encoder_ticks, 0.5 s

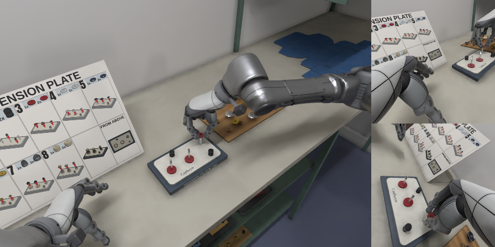R joints 39 63 -40 134 55 -71 36, 559 -205 78, 0 0 -100, 82 57 0, 11, tips 16 34 134, 26 60 135, 6 63 135, -11 44 65. L joints 62 75 -72 117 -106 26 -134, 532 127 78, -6 -45 -89, -91 40 -15, 104, tips 9 10 133, 25 -112 135, 6 -113 135, -11 -113 131. Torso joints 679. Base. Camera 189 160 601, 56 -47 -68, -67 -74 -4
2487,2769,1591,3568,2670,1245,2458,11,16,34,134,26,60,135,6,63,135,-11,44,65,2756,2899,1234,3381,843,2346,525,104,9,10,133,25,-112,135,6,-113,135,-11,-113,131,679,0,0,2048

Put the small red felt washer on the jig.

2483,2766,1588,3567,2664,1247,2457,0,15,39,133,25,58,135,7,61,135,-11,45,65,2756,2899,1234,3381,843,2346,525,104,9,10,133,25,-112,135,6,-113,135,-11,-113,131,679,0,0,2048
